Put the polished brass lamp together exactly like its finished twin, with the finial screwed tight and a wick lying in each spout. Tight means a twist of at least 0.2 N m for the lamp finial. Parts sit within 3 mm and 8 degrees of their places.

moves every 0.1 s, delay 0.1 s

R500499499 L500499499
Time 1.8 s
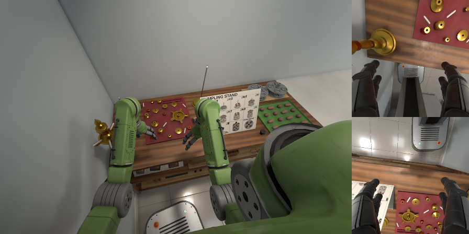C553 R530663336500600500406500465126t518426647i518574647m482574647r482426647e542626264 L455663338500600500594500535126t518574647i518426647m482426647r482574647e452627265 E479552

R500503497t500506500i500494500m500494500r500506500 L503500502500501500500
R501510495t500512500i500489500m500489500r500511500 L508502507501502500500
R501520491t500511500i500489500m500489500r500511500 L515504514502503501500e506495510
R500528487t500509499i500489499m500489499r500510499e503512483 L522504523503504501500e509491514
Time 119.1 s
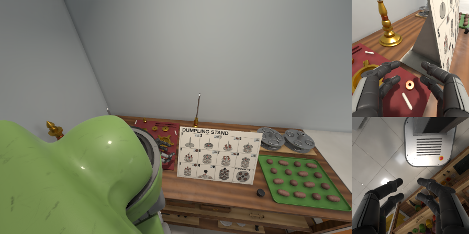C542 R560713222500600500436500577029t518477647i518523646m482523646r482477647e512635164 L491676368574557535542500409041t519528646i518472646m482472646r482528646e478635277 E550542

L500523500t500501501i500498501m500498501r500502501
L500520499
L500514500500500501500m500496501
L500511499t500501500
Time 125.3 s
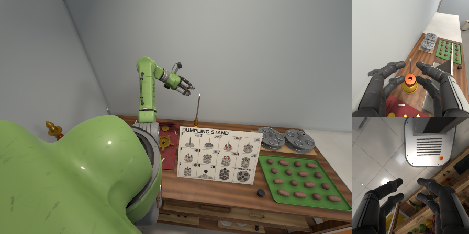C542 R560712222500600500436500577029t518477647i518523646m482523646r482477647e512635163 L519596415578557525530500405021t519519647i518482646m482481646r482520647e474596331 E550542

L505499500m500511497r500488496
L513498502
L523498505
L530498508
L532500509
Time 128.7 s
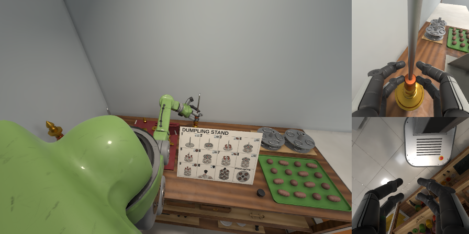C542 R559713222500600500436500577029t518477647i518523646m482523646r482477647e512635163 L537649421578557524530500405023t519520647i518481646m482481646r482519647e482618329 E550542

Li500488500m500491499r500508499
Lm500490500r500510500
Lm500490502r500510502
Lm500492502r500508502
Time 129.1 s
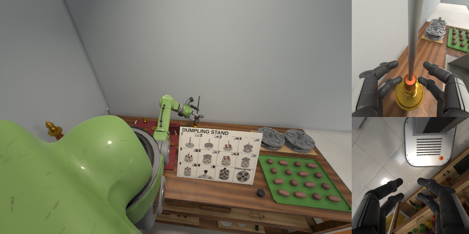C542 R559712222500600500436500577029t518477647i518523646m482523646r482477647e512635163 L537649421578557524530500405052t519534647i518466647m482473644r482526644e482618329 E550542

Lm500495502
L497496497r500503501
L492492496
L483489493
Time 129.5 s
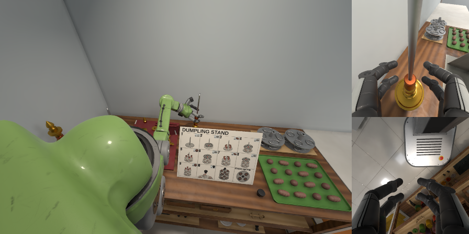C542 R559712222500600500436500577029t518477647i518523646m482523646r482477647e512635163 L537649421578557524530500405053t519535647i518465646m482465646r482534646e482618329 E550542

L472487491
L461491487500499500500
L452499483500497501500
L446507480499494501500
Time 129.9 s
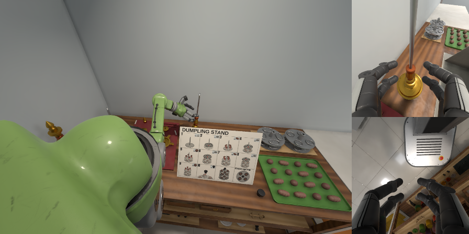C542 R559712222500600500436500577029t518477647i518523646m482523646r482477647e512635163 L526645418578557525531500405053t519535647i518465646m482465646r482535646e478618325 E550542

L444510478499490502500e484516469
L444511476498484503500e489518461
L445512474498479503500e494518454
L446513472498473503500e500517448
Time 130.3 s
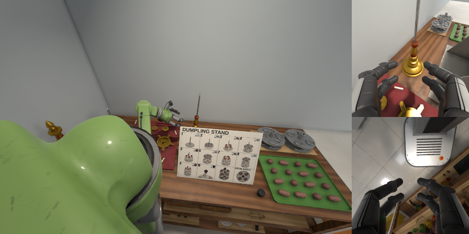C542 R560712222500600500436500577029t518477647i518523646m482523646r482477647e512635163 L503648409572560536545500411053t519535647i518465646m482465646r482535646e472624312 E550542

L448515470497467504500e508517443
L450517469496461503500e514515439
L452518469497456502500e519512437
L452519469499455501500e520508440
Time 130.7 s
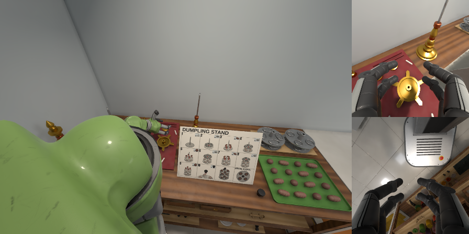C542 R560712222500600500436500577029t518477647i518523646m482523646r482477647e512635164 L480655399546565561580499440054t519535647i518465646m482465646r482535646e474631289 E550542

Re500500500 L452519469501456501500e518505445
L452520471502460501500
L451521473504465501500
L454521477506473501500
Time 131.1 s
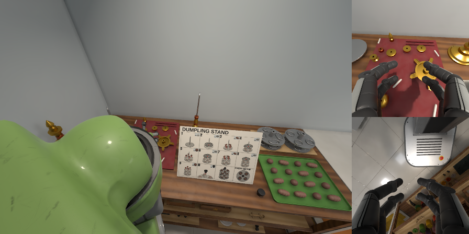C542 R559712222500600500436500577029t518477647i518523646m482523646r482477647e512635164 L459662387503565576600499496054t519535647i518465646m482465646r482535646e481633268 E550542

L460518481506480502500
L468515486505487502500
L477512491504492502500
L486508495
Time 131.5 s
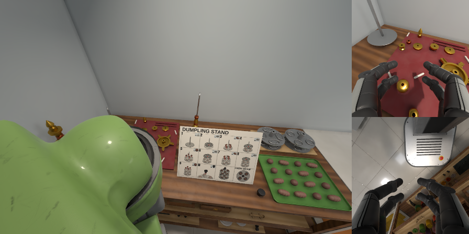C542 R560712222500600500436500577029t518477647i518523646m482523646r482477647e512635164 L441670379480559578597499526054t519535647i518465646m482465646r482535646e486634260 E550542

L494504498501498501500
hold
hold
hold
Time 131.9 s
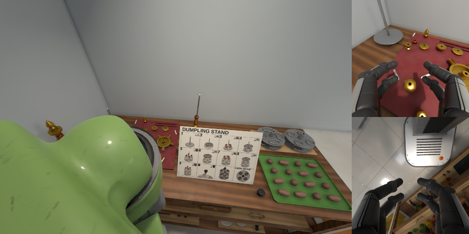C542 R560712222500600500436500577029t518477647i518523646m482523646r482477647e512635164 L437672378476557579596500529054t519535647i518465646m482465646r482535646e486635260 E550542

hold
hold
L501500501
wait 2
L500500500
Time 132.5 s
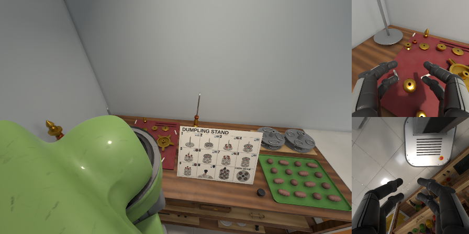C542 R560712222500600500436500577029t518477647i518523646m482523646r482477647e512635164 L438672378476557578596500530054t519535647i518465646m482465646r482535646e486635260 E550542

hold
L500501500
L500507500
L500513500499500500500
L500519500
L500522500
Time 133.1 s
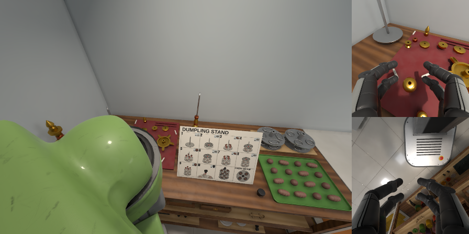C542 R560712222500600500436500577029t518477647i518523646m482523646r482477647e512635164 L438675378476558578596500530054t519535647i518465646m482465646r482535646e486635260 E550542

L500522499
L500518499
L500514499
L500510500
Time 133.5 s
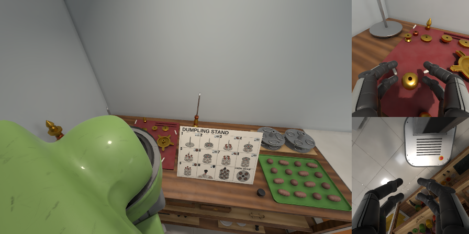C542 R560712222500600500436500577029t518477647i518523646m482523646r482477647e512635164 L438684378476558578596500530054t519535647i518465646m482465646r482535646e486637260 E550542

L500506500
hold
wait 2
Lt500494500i500505500m500505500r500495500
Lt500489500i500511500m500511500r500489500
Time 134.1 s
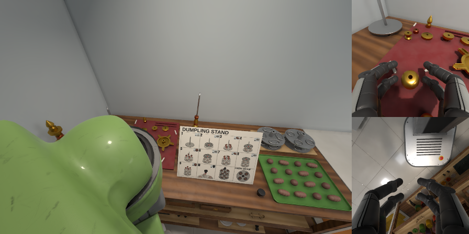C542 R560712222500600500436500577029t518477647i518523646m482523646r482477647e512635164 L437686378476558578596500530054t519535647i518465646m482465646r482535646e486638261 E550542

Lt500497500i500504500m500504500r500496500
Lt500487496i500519495m500519495r500481495
Lt500496500i500503500m500503500r500499500
Lt500496499i500505499m500506499r500494499
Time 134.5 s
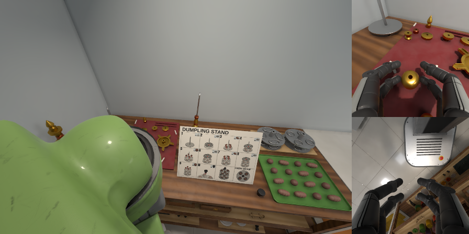C542 R560712222500600500436500577029t518477647i518523646m482523646r482477647e512635164 L437686378476558578596500530036t519526646i518474646m482473646r482527646e486638261 E550542

Lt500490497i500515495m500522493r500478493
Lt500479491i500530486m500536484r500464484
Lt500483493i500525489m500533486r500466486
Lt500511505i500484507m500503501r500497501
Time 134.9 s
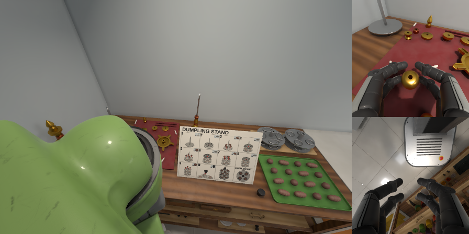C542 R560712222500600500436500577029t518477647i518523646m482523646r482477647e512635164 L437686378476558578596500530003t519512642i518493640m482474646r482526646e486638261 E550542

Lr500497501
Li500481507m500504501r500496501
Lm500506499r500494500
Lm500507499
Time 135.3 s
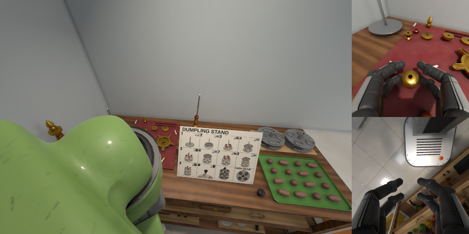C542 R560712222500600500436500577029t518477647i518523646m482523646r482477647e512635164 L437686378476558578596500530026t519521647i518480646m482473648r482527647e486638261 E550542

Lr500493499
Lm500508498r500492498
Lm500509498
Lr500491498
Lm500510497r500490497
hold
Lm500511497r500489497
Lm500512497r500489497
L501499500r500488497
L501497500m500513496r500488496
L500492500r500487496
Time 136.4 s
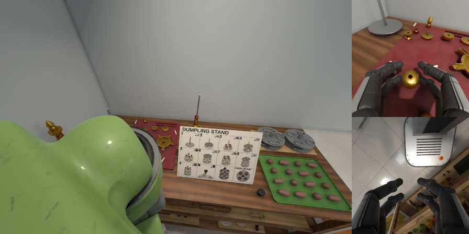C542 R560712222500600500436500577029t518477647i518523646m482523646r482477647e512635164 L438686378476558578596500530029t519522647i518477647m482474647r482526647e486638261 E550542

L500485500m500514496
L503477501500501500500m500514496r500486496
L509469503501503501500m500515496r500485496
L518462506501507501500m500515495r500485495
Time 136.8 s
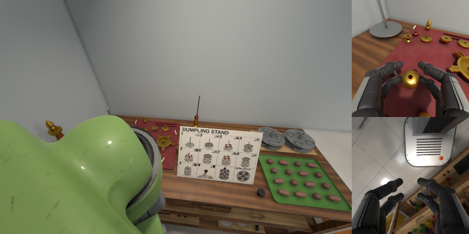C542 R560712222500600500436500577029t518477647i518523646m482523646r482477647e512635164 L438681378476558578596500529029t519522647i518477647m482474647r482526647e486636260 E550542

L527457510501513500500m500516495r500484495
L534454513501518499500
L537453515500522500500m500517495r500483495
L539453516500525500500
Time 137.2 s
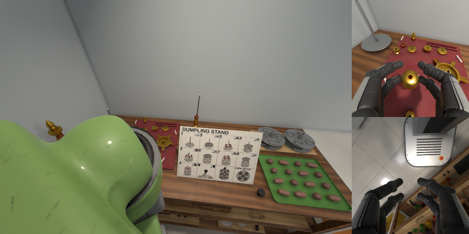C542 R560712222500600500436500577029t518477647i518523646m482523646r482477647e512635164 L449664382489557582599500513029t519523647i518477647m482474647r482526647e485633260 E550542

L539454517500527499500m500518494r500482495
L540455518500529499500m500519494
L540455519499530500500r500481494
L540456520499529500500m500520494
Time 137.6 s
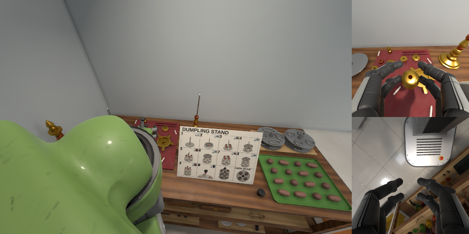C542 R560712222500600500436500577029t518477647i518523646m482523646r482477647e512635164 L466645389519557580597500477030t519523647i518477647m482474647r482526647e481631270 E550542

L541456520499529500500r500480494
L542457520499528500500m500520493
L542457521500526500500m500521493r500479494e487477552
L542457521500524499500r500479493e491476553
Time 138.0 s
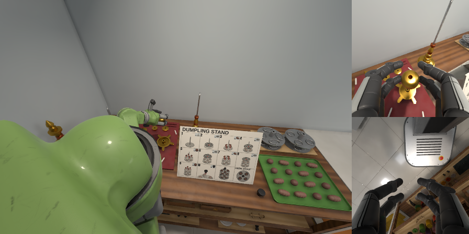C542 R560712222500600500436500577029t518477647i518523646m482523646r482477647e512635164 L484628396548559565580500440030t519523647i518477647m482474647r482526647e474624289 E550542

L542457521500522499500m500522493r500478493
L542458521500520500500
L543459521500517500500r500477493
L540461519501514499500m500523492r500477492
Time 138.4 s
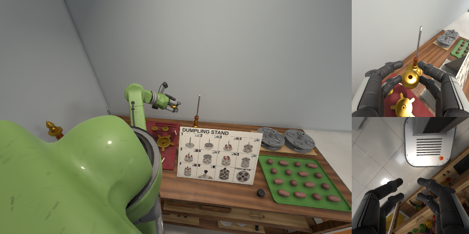C542 R560713222500600500436500577029t518477647i518523646m482523646r482477647e512635163 L502612405566559546557500418030t519523647i518477647m482474647r482526647e472613310 E550542

L534466516501510499500
L527473512501506499500m500524492r500476492
L520481508501504499500
L512488504m500525491r500475491
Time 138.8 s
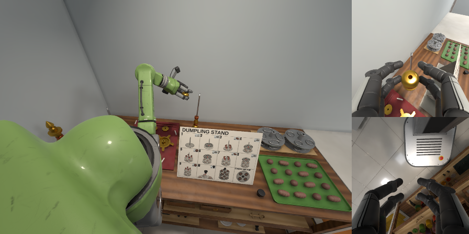C542 R559713221500600500436500577029t518477647i518523646m482523646r482477647e512635163 L516599412573558536544500410030t519523647i518477647m482474647r482526647e475602324 E550542

hold
L501497498m500526491
Lr500474491
Lm500527491
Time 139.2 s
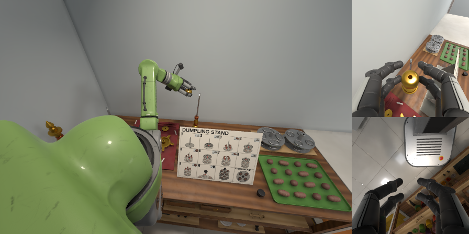C542 R559713221500600500436500577029t518477647i518523646m482523646r482477647e512635163 L519596413574558534542500409030t519523647i518477647m482474647r482526647e476600326 E550542

Lm500527490r500473490
hold
Lm500528490r500472490
hold
L504498500m500528489
L512497504m500529489r500471489
L522497507
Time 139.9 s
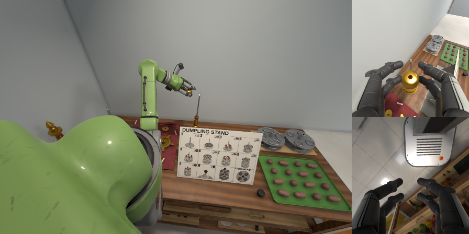C542 R560713222500600500436500577029t518477647i518523646m482523646r482477647e512635163 L520596414574557535542500409030t519523647i518477647m482475647r482526647e476600326 E550542

L529497510500500500500r500470489
L531499511m500530489
L528500510m500530488r500470488
L520502507r500469488
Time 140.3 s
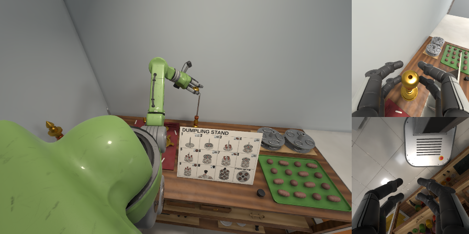C542 R559713221500600500436500577029t518477647i518523646m482523646r482477647e512635163 L531596418574557534542500409030t519523647i518477647m482475647r482525647e481598330 E550542

L512503504m500531488
L506504500
L502504499m500532487r500468487
L500506498
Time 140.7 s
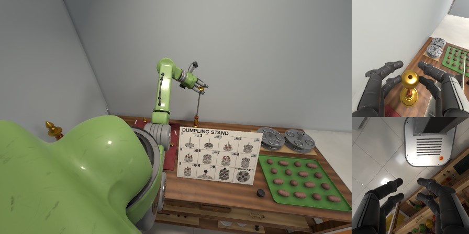C542 R559713221500600500436500577029t518477647i518523646m482523646r482477647e511635163 L537598421574557534542500409030t519523647i518477647m482475647r482525647e484598332 E550542

L499507498
L499511498m500533487r500467487
L500517498m500533486r500467486
L500527498
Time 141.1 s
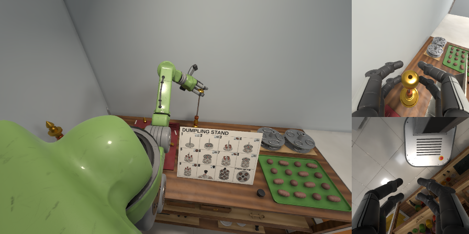C542 R560713221500600500436500577029t518477647i518523646m482523646r482477647e512635163 L537601421574557534542500409030t519523647i518477647m482475647r482525647e484600331 E550542

L500538498m500534486
L500546498r500466486
Re500500501 L500550498m500534485e499527492
L500549499m500535485r500466485
